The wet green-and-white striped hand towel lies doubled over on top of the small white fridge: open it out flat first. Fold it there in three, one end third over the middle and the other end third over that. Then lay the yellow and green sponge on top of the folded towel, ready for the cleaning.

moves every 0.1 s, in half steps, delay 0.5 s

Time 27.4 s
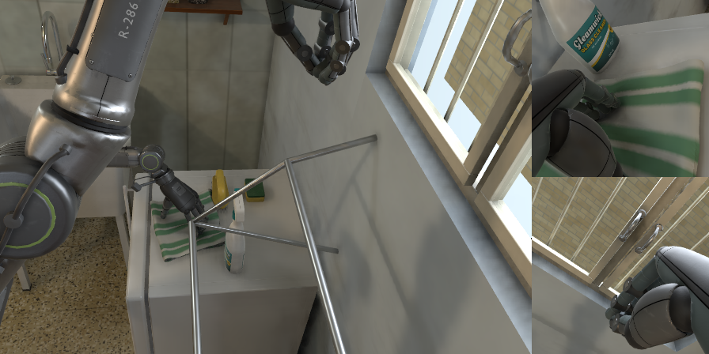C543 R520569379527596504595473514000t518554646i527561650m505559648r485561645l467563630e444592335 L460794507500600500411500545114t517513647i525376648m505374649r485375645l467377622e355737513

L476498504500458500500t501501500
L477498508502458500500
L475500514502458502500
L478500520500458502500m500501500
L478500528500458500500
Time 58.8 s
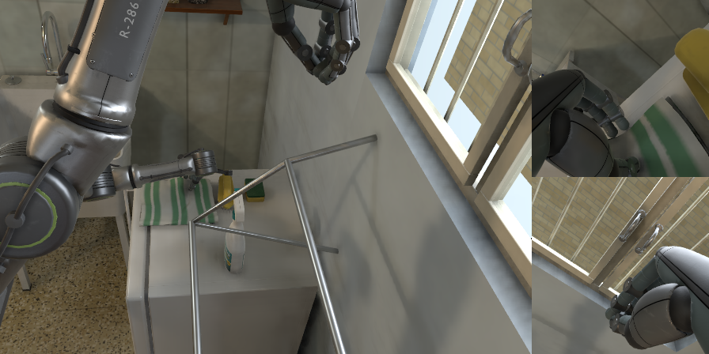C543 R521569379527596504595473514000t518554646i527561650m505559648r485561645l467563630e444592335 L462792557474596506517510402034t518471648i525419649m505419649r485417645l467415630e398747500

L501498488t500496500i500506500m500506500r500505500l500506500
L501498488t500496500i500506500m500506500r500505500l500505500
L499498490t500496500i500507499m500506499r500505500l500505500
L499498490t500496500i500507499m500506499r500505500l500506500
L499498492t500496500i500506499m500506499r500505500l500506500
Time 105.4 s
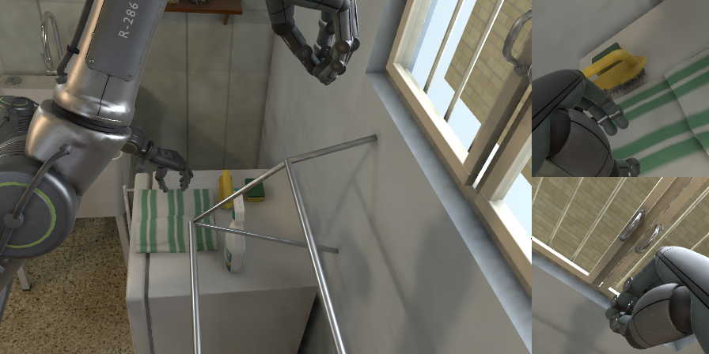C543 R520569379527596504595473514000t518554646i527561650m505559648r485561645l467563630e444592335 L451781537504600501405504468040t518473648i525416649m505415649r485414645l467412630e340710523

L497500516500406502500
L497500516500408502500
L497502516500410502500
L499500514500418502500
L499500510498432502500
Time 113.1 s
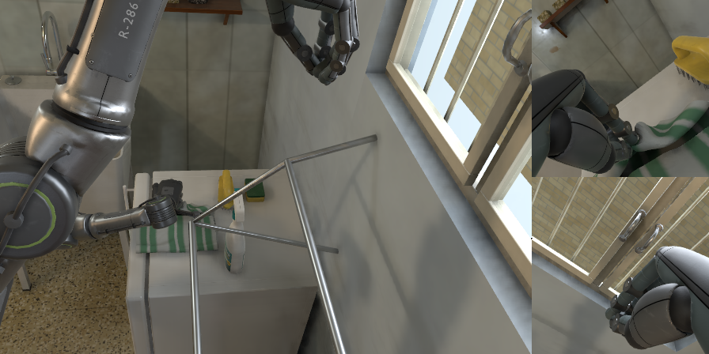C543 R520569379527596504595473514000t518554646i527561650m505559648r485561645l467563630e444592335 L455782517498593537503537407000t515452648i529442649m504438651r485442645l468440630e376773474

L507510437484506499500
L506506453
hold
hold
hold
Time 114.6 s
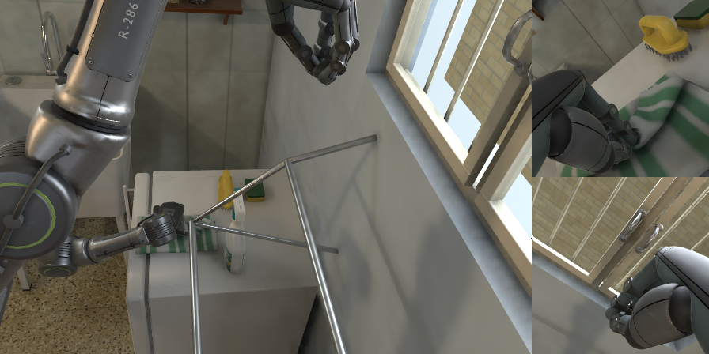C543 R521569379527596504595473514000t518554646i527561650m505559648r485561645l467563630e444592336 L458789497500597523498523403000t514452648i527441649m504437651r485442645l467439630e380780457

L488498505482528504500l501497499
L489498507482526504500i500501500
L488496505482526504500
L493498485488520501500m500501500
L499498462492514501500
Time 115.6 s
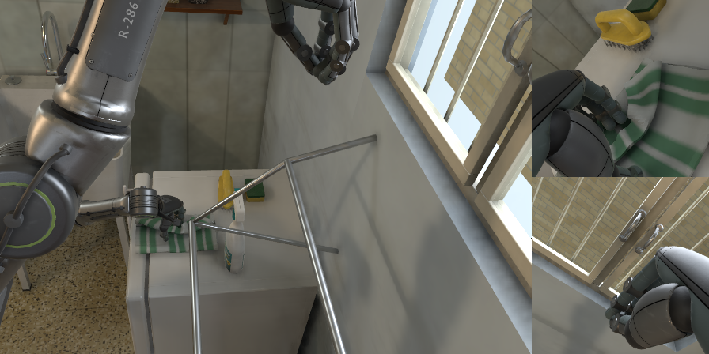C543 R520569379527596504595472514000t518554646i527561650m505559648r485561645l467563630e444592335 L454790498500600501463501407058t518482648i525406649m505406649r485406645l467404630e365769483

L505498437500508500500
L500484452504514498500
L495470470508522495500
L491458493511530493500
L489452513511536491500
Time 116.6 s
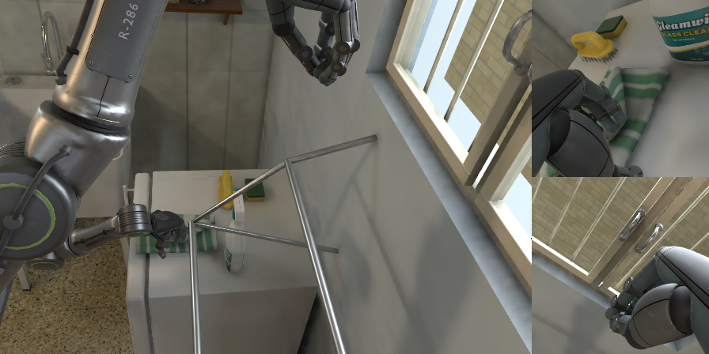C543 R521569379527596504595473514000t518554646i527561650m505559648r485561645l467563630e444592336 L457786479502600504447505415058t518483648i525406649m505407649r485406645l467404630e369780462

L495484533
hold
hold
hold
hold
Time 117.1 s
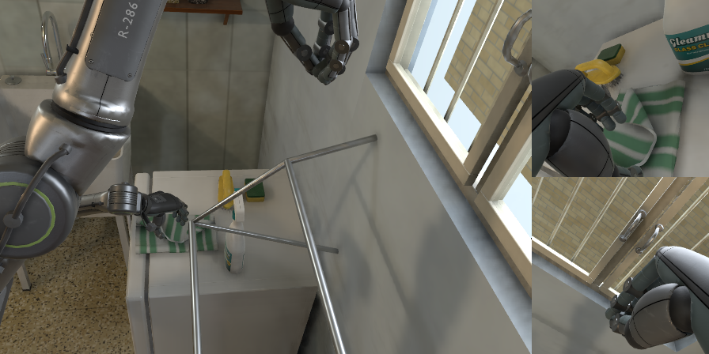C543 R520569379527596504595472514000t518554646i527561650m505559648r485561645l467563630e444592336 L455779492509599510430513430058t518483648i525406649m505407649r485406645l467404630e357766487

hold
hold
L498500500
hold
hold
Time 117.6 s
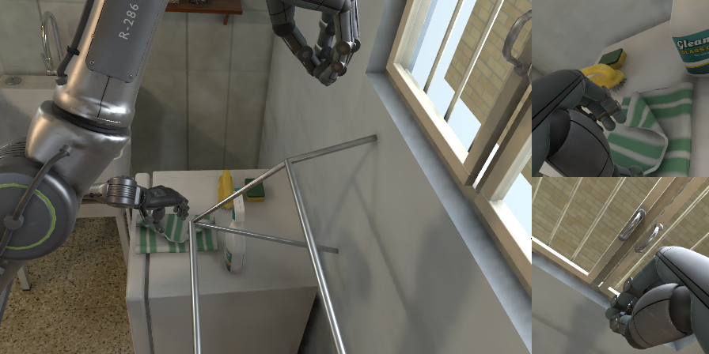C543 R521569379527596504595473514000t518554646i527561650m505559648r485561645l467563630e444592335 L455778494510599510428514432058t518483648i525406649m505407649r485406645l467404630e353759495

hold
hold
L493498513502516498500
L488500527501532494500
L483500540501546494500
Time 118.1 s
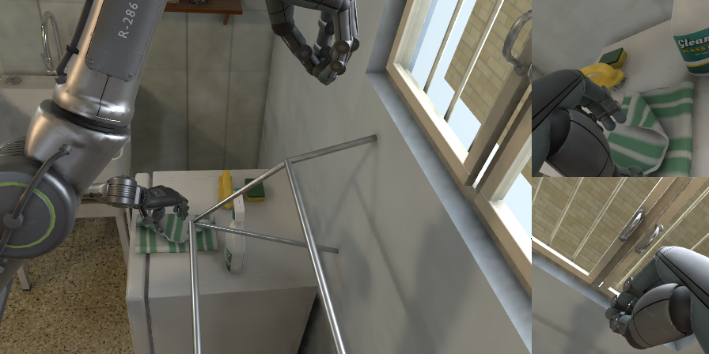C543 R520569379527596504595473514000t518554646i527561650m505559648r485561645l467563630e444592335 L455778495510599510428514432058t518483648i525406649m505407649r485406645l467404630e353759495

L482500544501550492500
L482498546501550492500
L482498546501550490500
L484498546501552490500
L484498546501552490500
L486498543501550492500
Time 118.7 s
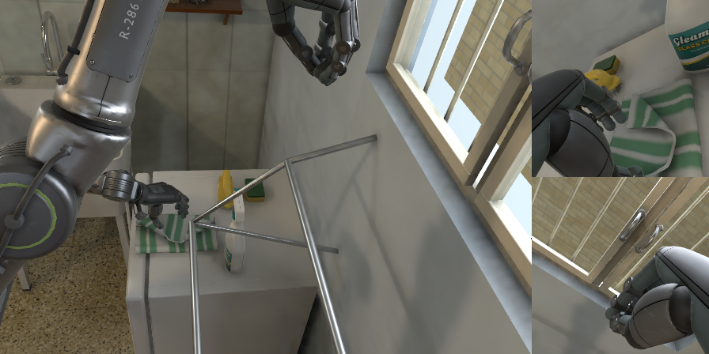C543 R520569379527596504595473514000t518554646i527561650m505559648r485561645l467563630e444592335 L454779499513599509418516445058t518483648i525406649m505407649r485406645l467404630e345750502

L486498543501548492500
L487496537499542492500
L489494533499534492500
L490494527501528494500
L492496525501524494500
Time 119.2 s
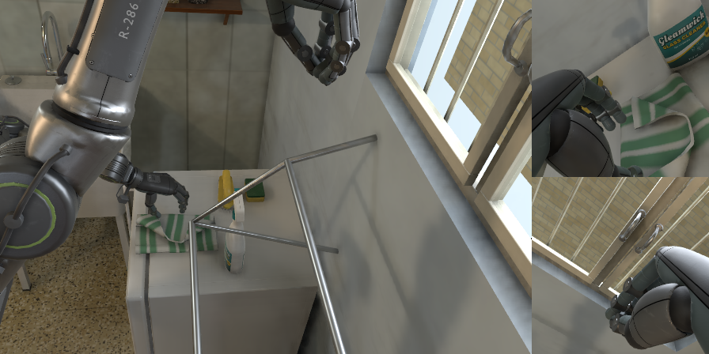C543 R521569379527596504595473514000t518554646i527561650m505559648r485561645l467563630e445592335 L451779508520598504405521478058t518482648i525406649m505407649r485406645l467404630e332722517

L492498521502524496500
L494502521502524496500
L494506519502524496500
L495514512502518496500
L496526502500512498500
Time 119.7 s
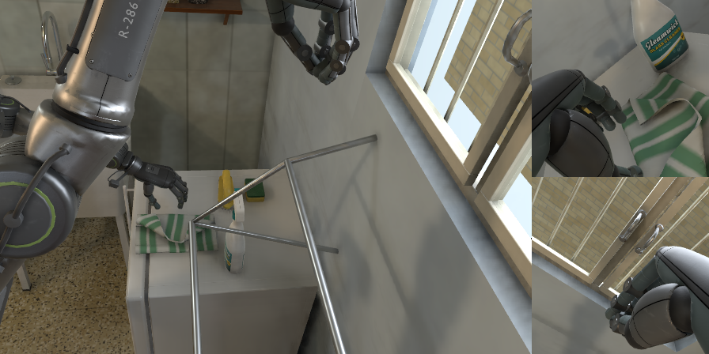C543 R520569379527596504595472514000t518554646i527561650m505559648r485561645l467563630e444592335 L449779515525597498403525504058t518482648i525406649m505407649r485406645l467404630e330708521

L495532490
L492532477500502500500
L487522461
L479512446
L476504434
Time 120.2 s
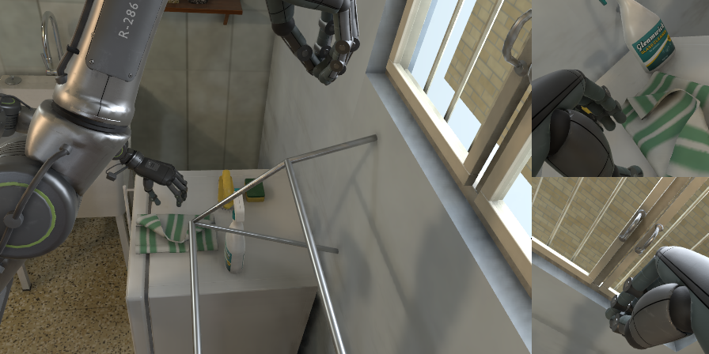C543 R520569379527596504595473514000t518554646i527561650m505559648r485561645l467563630e444592335 L449781519527596495406527518058t518482648i525406649m505407649r485406645l467404630e331707521

L474502428
L474500428
L474500428
L474498428
L476498426
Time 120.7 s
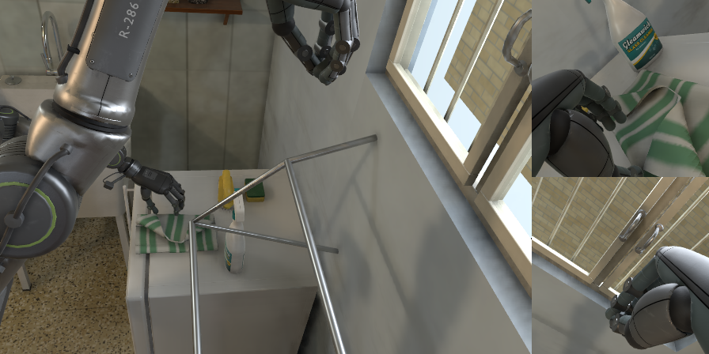C543 R521569379527596504595473514000t518554646i527561650m505559648r485561645l467563630e444592335 L447786513527596494406527520058t518482648i525406649m505407649r485406645l467404630e329715518

L476496426
L476494428
L474494428
L474494430
L481482443
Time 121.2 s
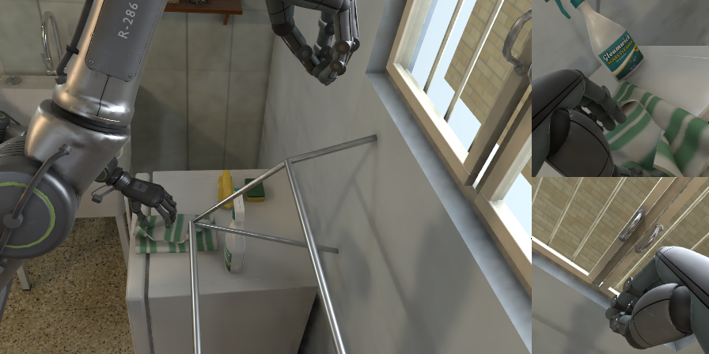C543 R520569379527596504595473514000t518554646i527561650m505559648r485561645l467563630e444592335 L442787500527596495406527520058t518482648i525406649m505407649r485406645l467404630e323717516

L493462462
L507452489500496500500
L523452512500488500500
L539466537500474500500
L553480556500462500500
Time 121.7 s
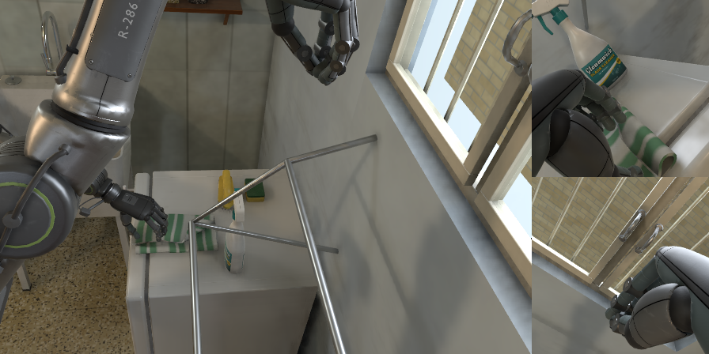C543 R520569379527596504595473514000t518554646i527561650m505559648r485561645l467563630e444592335 L437787486527596495406528520058t518482648i525406649m505407649r485406645l467404630e318722511

L560490571500454498500
L565496581500450498500
L565496585500448498500
L567498585502448500500
L567498585502448500500
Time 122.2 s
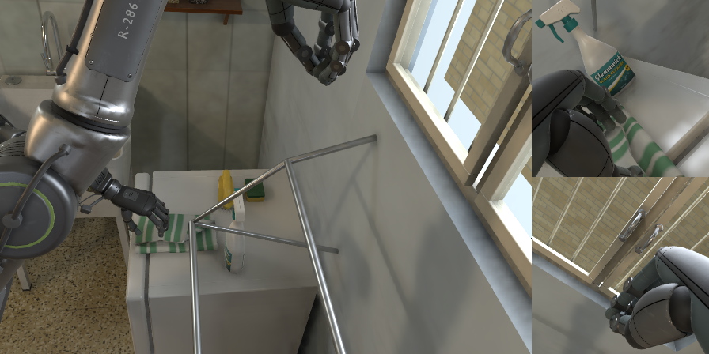C543 R521569379527596504595472514000t518554646i527561650m505559648r485561645l467563630e444592335 L440779486527596497404527512058t518482648i525406649m505407649r485406645l467404630e320716514

L567498585502448500500
L567498585502448500500
L567498583502448500500
L554498564502458500500
hold
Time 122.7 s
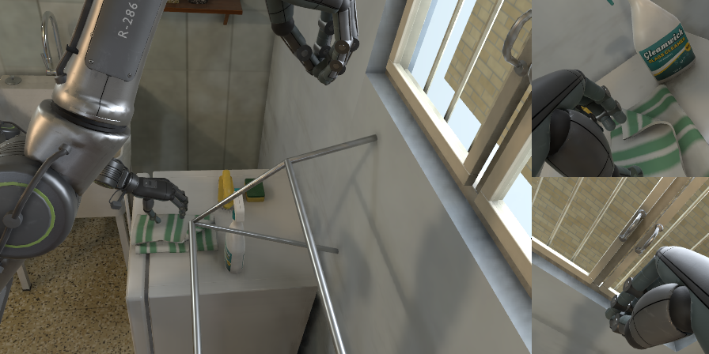C543 R520569379527596504595472514000t518554646i527561650m505559648r485561645l467563630e444592335 L454779503527596505406527479058t518482648i525406649m505407649r485406645l467404630e330726514

hold
L500496502
L498496498
hold
hold
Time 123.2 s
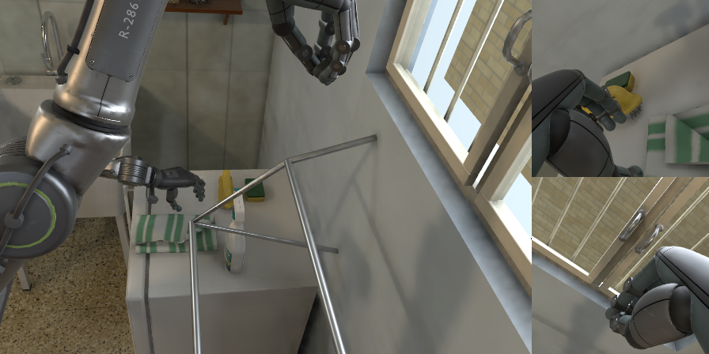C543 R521569379527596504595473514000t518554646i527561650m505559648r485561645l467563630e444592335 L467779519523596513418527449058t518482648i525406649m505407649r485406645l467404630e345739511

hold
L500498498
L500498496
hold
hold
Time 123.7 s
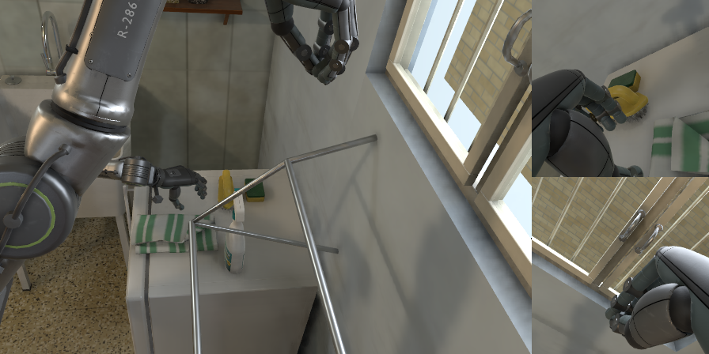C543 R520569379527596504595472514000t518554646i527561650m505559648r485561645l467563630e444592335 L467779521523596515420527447058t518482648i525406649m505407649r485406645l467404630e348741510

hold
L504518496
L507538493
L507550493
L507546491
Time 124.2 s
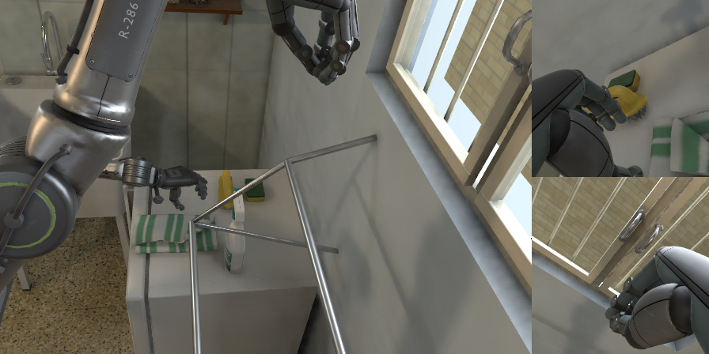C543 R520569379527596504595473514000t518554646i527561650m505559648r485561645l467563630e444592335 L468779520523596515419527447058t518482648i525406649m505407649r485406645l467404630e348741510

L517528483
L530512471502498500500
L543500458502496500500
L548496452500496500500
L552494447500496500500
L550494450500496500500
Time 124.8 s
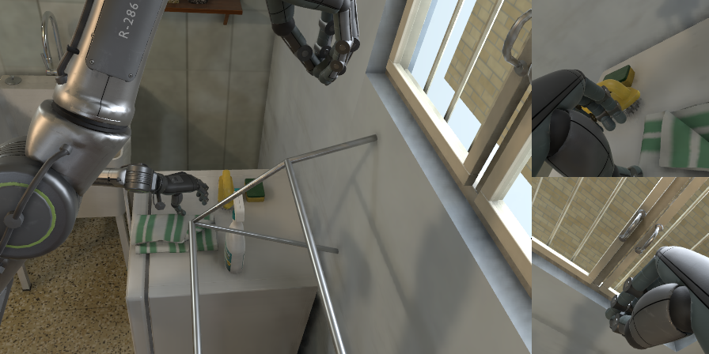C543 R521569379527596504595473514000t518554646i527561650m505559648r485561645l467563630e444592335 L469786520523596515419527447058t518482648i525406649m505407649r485406645l467404630e349748505

L550494450500494500500
L550494452500494500500
L552496451500494500500
L552494451500494500500
L550492454502494500500
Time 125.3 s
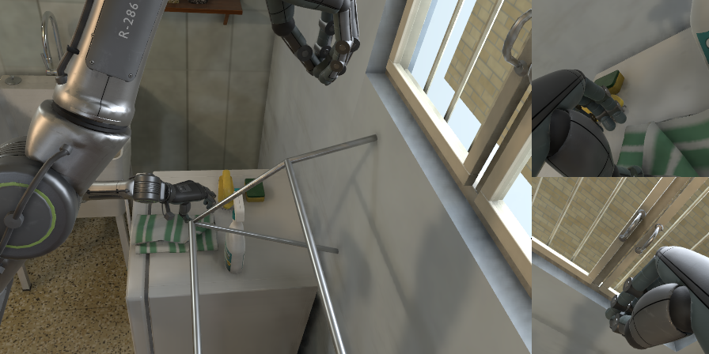C543 R521569379527596504595473514000t518554646i527561650m505559648r485561645l467563630e444592335 L477788513523596515420527446058t518482648i525406649m505407649r485406645l467404630e358758496

L543486458502494500500
L522470474
L499450492
L483436508
L475430518
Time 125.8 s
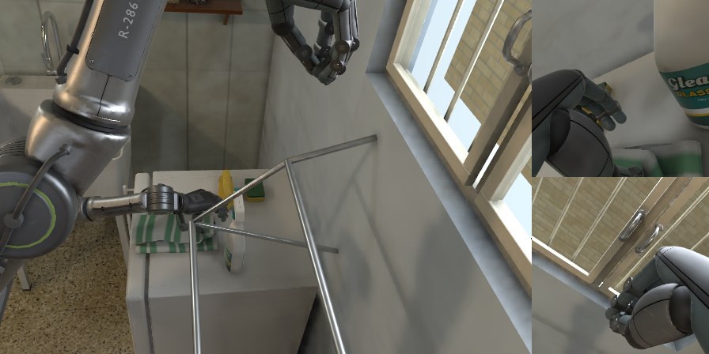C543 R520569379527596504595473514000t518554646i527561650m505559648r485561645l467563630e444592335 L487787503522596516423527443058t518482648i525406649m505407649r485406645l467404630e372767485

L475434540498498502500
L475438564496496504500
L478446592495494506500
L479450612495492506500
L480452624493492507500
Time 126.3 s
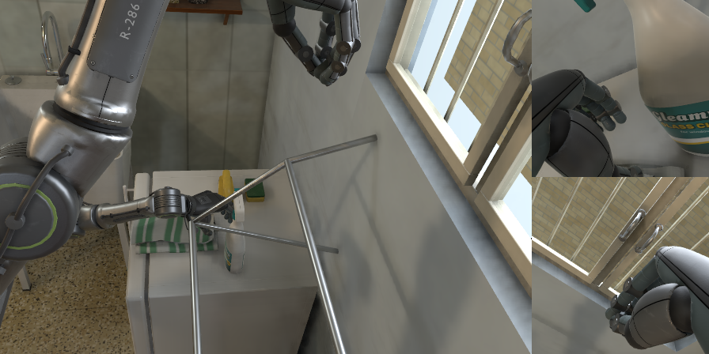C543 R521569379527596504595473514000t518554646i527561650m505559648r485561645l467563630e444592336 L492781499522596517424528441058t518482648i525406649m505407649r485406645l467404630e380768482

L479452626493492507500
L477452626493492507500
L478456620495492506500
L485468586
L492480547
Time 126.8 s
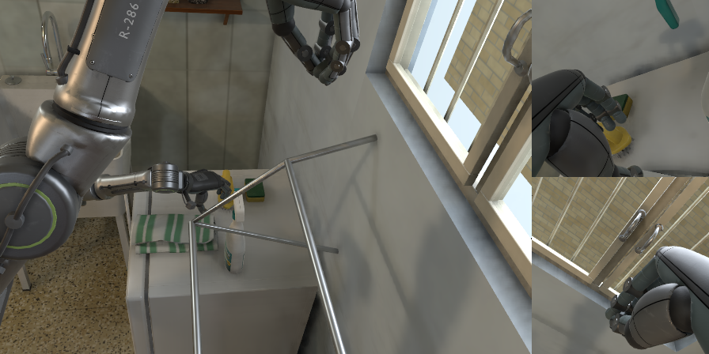C543 R521569379527596504595473514000t518554646i527561650m505559648r485561645l467563630e444592335 L487770512518597516425524438058t518482648i525406649m505407649r485406645l467404630e377753500

L495492514500498500500
hold
hold
hold
hold
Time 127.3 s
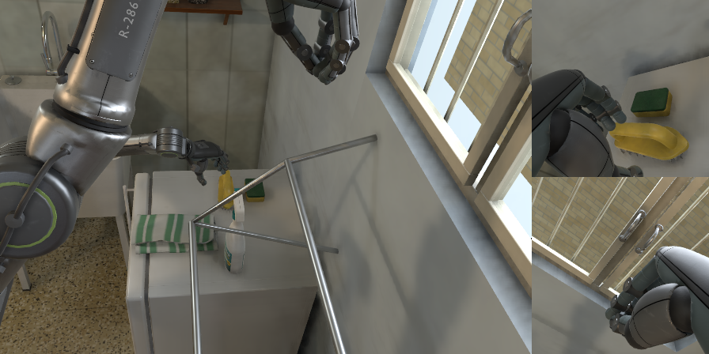C543 R520569379527596504595472514000t518554646i527561650m505559648r485561645l467563630e444592335 L483762537513598512427517433058t518482648i525406649m505407649r485406645l467404630e372731517

hold
L498496496
hold
hold
L481510469500510502500t500503500i500496500m500496500r500496500l500496500
L465526443499522506500t500507500i500493500m500492500r500492500l500493500
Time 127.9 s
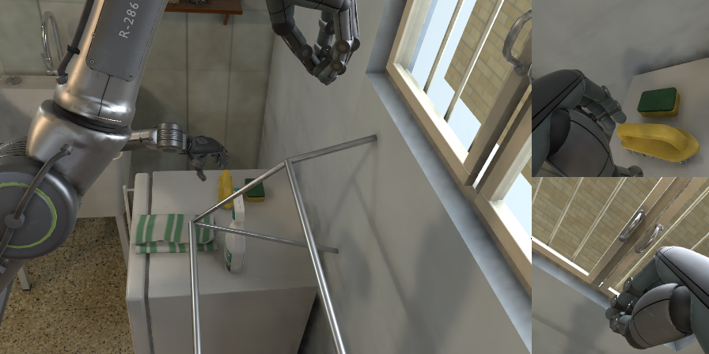C543 R520569379527596504595473514000t518554646i527561650m505559648r485561645l467563630e444592335 L483761539513599511428517433058t518482648i525406649m505407649r485406645l467404630e372730518

L451540422497530508500t500510500i500490500m500490500r500489500
L447544414495534510500t500511500i500489500m500489500r500489500l500490499
L444546412493534511500t500512500i500489500m500489500r500489500l500490498
L444548412493536511500t500512500i500489500m500489500r500489500l500489497
L446550412493536511500t500512500i500491500m500489500r500489500l500491496
L446550410493536509500t500510500i500489500m500489500r500490500l500492496
L446550410493534509500t500510499i500493500m500489500r500491500l500492496
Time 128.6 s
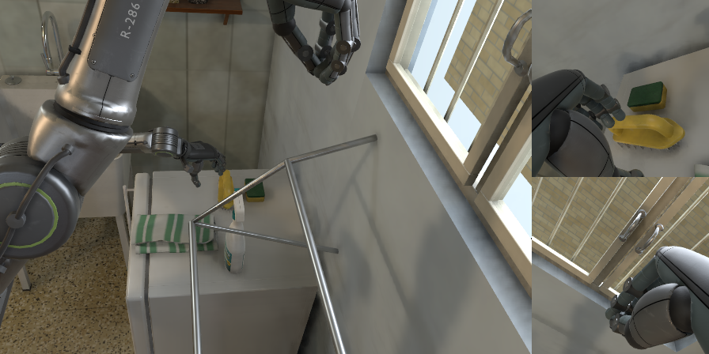C543 R521569379527596504595473514000t518554646i527561650m505559648r485561645l467563630e444592335 L479765532511599510422515439071t518488648i525400649m505400649r485399645l467397630e367730517

L449548414493534509500t500506499r500493500
L458550431495526508500i500497499
L470552450497518506500
L484552471
L493552487
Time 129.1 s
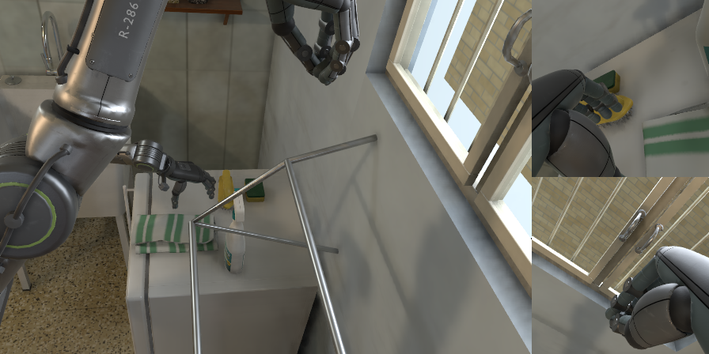C543 R521569379527596504595473514000t518554646i527561650m505559648r485561645l467563630e444592335 L468775515506600505409507459106t518507648i525382649m505382649r485381645l467382625e356733516

L497544494
L500534498
L506522505
L515510511
L524502518
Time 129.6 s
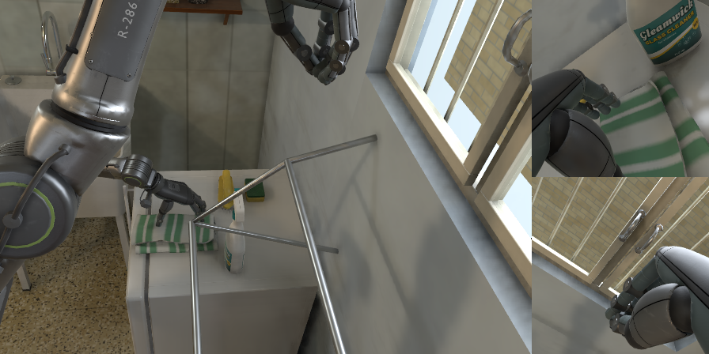C543 R520569379527596504595472514000t518554646i527561650m505559648r485561645l467563630e444592335 L460785502502600501403502475114t518513647i525376648m504375649r485375645l467377622e350741510

L530498522
L532500519
L535500515
L535500511
L535498507
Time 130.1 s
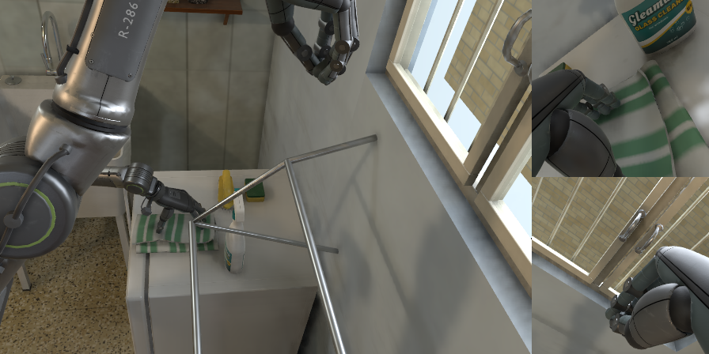C543 R520569379527596504595472514000t518554646i527561650m505559648r485561645l467563630e444592335 L461792503501600501403501476114t518513647i525376648m505375649r485375645l467377622e350747506

L526498504
hold
Lm501500500
hold
Lt501499500
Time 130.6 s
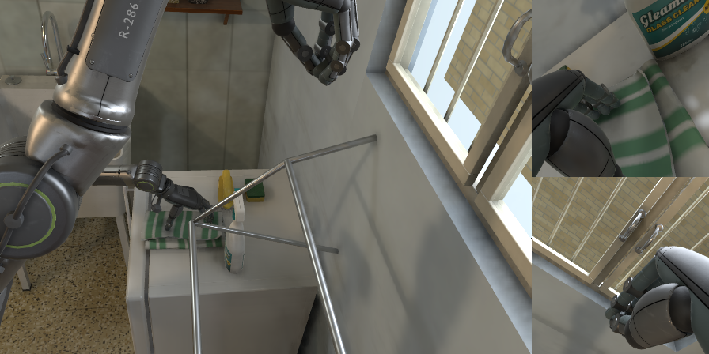C543 R521569379527596504595473514000t518554646i527561650m505559648r485561645l467563630e444592335 L468793507501600500403501476114t518513647i525376648m505375649r485375645l467377622e357748506

L498498498
Lt501498500
Lt500498500
Lt500497501i500501500
Lt500496501i500502500
Lm500500499
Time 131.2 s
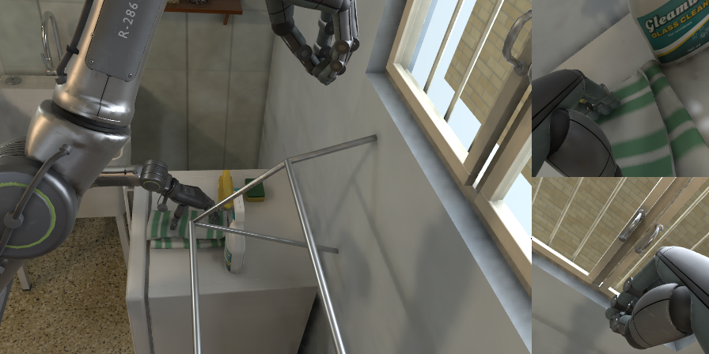C543 R520569379527596504595473514000t518554646i527561650m505559648r485561645l467563630e444592335 L471793507502600501403502476114t518513647i525376648m505375649r485375645l467377622e360749505

Li500503501
Li499505502m499499500
Li499506502
Li499506501
hold
Li500503501
Li500504501
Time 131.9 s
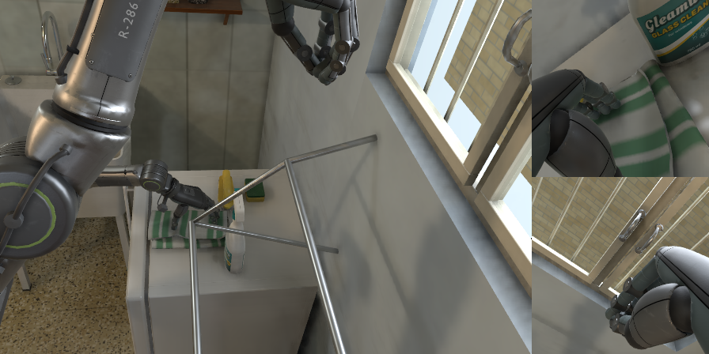C543 R520569379527596504595473514000t518554646i527561650m505559648r485561645l467563630e444592335 L471793507501600501403502476114t518510647i525378649m505375648r485375645l467377622e360749505

Li501504501
Li501503500m500501500
hold
Li500502501
Li500504502
hold
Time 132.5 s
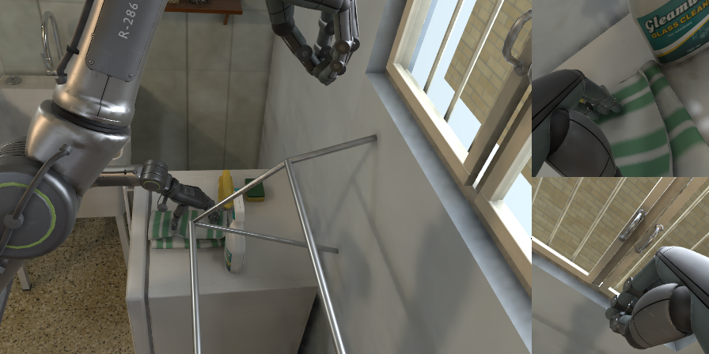C543 R520569379527596504595473514000t518554646i527561650m505559648r485561645l467563630e444592335 L471793507502600501403502476112t518510647i524384650m504375649r485375645l467377622e360749505

Li500501500m500499500
Li500498499
Li500495498
Li501492497
Li501489497
Li501488496
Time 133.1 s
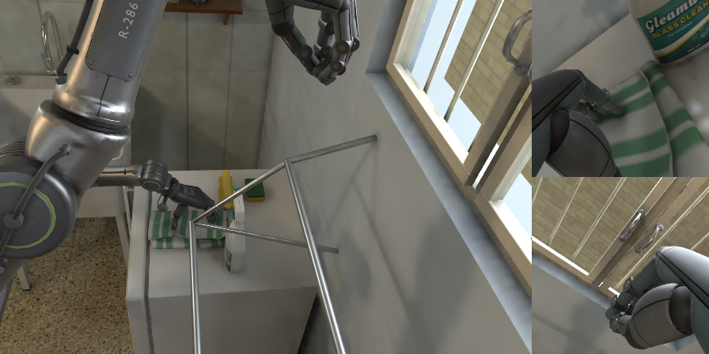C543 R520569379527596504595473514000t518554646i527561650m505559648r485561645l467563630e444592335 L471792507502600501403502476110t518510647i525387652m505376649r485375645l467377622e360749505

Li500488496
Li500489496
Li500489496
Li501490496m500501500
Li501491497m500501501
hold
